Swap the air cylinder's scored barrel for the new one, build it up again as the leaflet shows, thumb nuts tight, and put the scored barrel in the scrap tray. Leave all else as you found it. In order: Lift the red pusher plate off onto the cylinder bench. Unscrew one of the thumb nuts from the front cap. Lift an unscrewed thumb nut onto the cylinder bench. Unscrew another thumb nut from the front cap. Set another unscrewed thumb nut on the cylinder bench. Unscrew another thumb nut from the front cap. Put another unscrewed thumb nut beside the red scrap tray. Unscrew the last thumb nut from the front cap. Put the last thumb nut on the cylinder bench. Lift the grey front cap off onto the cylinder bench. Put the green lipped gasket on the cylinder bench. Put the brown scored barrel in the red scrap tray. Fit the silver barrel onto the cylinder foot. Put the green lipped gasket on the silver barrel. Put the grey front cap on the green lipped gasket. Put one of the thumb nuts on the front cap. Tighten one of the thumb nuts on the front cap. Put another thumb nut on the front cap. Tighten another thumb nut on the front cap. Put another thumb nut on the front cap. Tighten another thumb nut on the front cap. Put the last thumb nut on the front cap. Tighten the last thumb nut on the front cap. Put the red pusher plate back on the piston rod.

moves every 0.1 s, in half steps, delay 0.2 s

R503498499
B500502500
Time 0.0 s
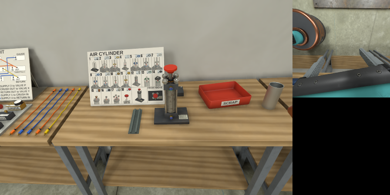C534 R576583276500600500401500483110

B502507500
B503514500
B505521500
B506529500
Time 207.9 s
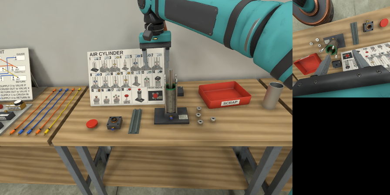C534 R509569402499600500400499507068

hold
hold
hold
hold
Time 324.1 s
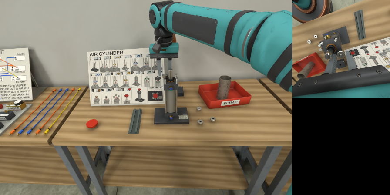C534 R512582411500600500400500502028

R500500496500378500500
R500500496500378500500
R500500496500378500500
R500500496500380500500
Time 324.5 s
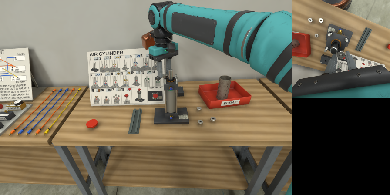C534 R512582410500600500421500439028

R501500494500386500500
R502500497500418500500
R502498497499452502500
R503498499499482502500
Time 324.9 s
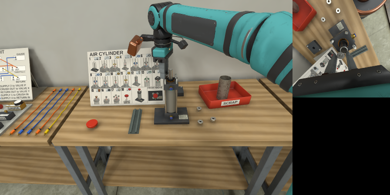C534 R512583410501600500472500404028

R501498498499496502472
R501498498500500500500
hold
hold
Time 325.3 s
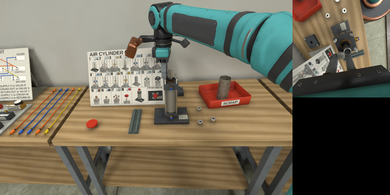C534 R512583410500600500480500402023

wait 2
R501498498500536500500
R501498498500572500500
R501498498500604500500
R501498498500614500500
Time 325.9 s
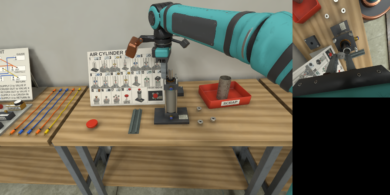C534 R512583410500600500465500406023

R501498498500616500500
R502498497500616500500
R502498497500616500500
R502496497500612500500
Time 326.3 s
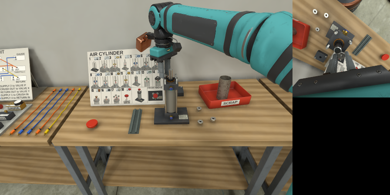C534 R512583410500600500416500445023

R502496497500582500500
hold
hold
hold
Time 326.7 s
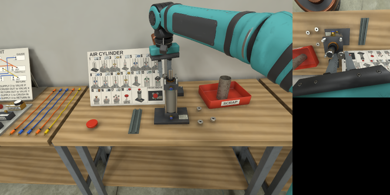C534 R513583410500600500400500492023

hold
hold
R500496496500500500510
R500496496500500500505
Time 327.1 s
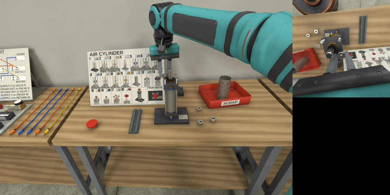C534 R513583410500600500400500495023

hold
hold
R500500500500480500500
R501498498500446500500
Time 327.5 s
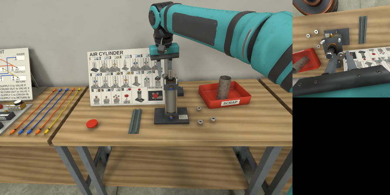C534 R513583410500600500400500495028

R501498498500412500500
R501498498500392500500
R501498498500386500500
R501498498500384500500
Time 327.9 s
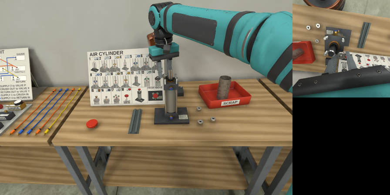C534 R512583410501600500409500458028

R500498496500384500500
R500498496499384502500
R500498496499402502500
R501496498499438502500
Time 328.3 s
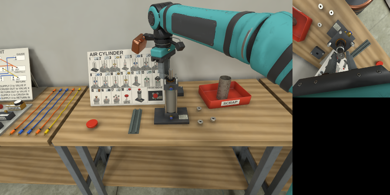C534 R512583410501600500454500411028

hold
hold
R501498498500498500472
hold
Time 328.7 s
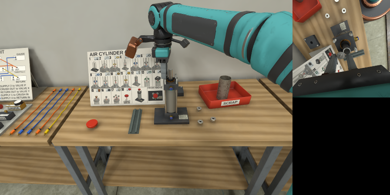C534 R512583410500600500479500402028

hold
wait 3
R502498497500536500500
R501498498500572500500
R501498498500604500500
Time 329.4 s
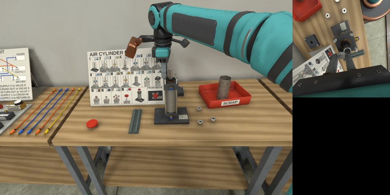C534 R512583410500600500479500402024

R502498497500614500500
R502498497500618500500
R502498497500618500500
R502498497500618500500
